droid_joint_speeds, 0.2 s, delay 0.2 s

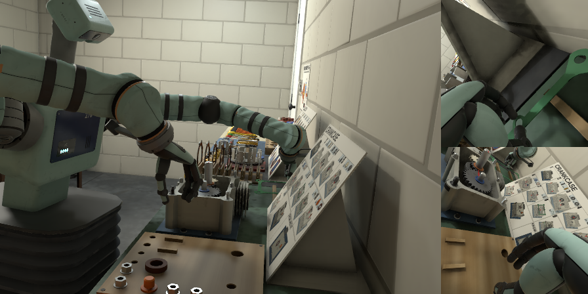R joints 116 90 -102 117 127 -48 1, 482 -217 1014, 1 0 -100, 59 80 0, 30, tips 13 18 104, 17 60 105, 3 61 105. L joints 89 54 -86 51 105 -114 154, 628 441 889, 0 -1 -100, 15 -99 1, 5, tips 15 -25 90, 15 -50 91, 5 -36 56. Torso joints 202. Camera 741 -872 1241, -26 95 -18, 96 28 6

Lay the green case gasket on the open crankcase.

[0.00, 0.00, 0.00, 0.00, 0.00, 0.00, 0.00, 0.63, 0.000, 0.000, 0.000, 0.000, 0.000, 0.000, 0.000, 0.000, 0.000, 0.10, 0.12, 0.01, 0.18, 0.12, -0.18, 0.11, 0.98, 0.000, 0.000, 0.000, 0.000, 0.000, 0.000, 0.000, 0.000, 0.000, 0.000]
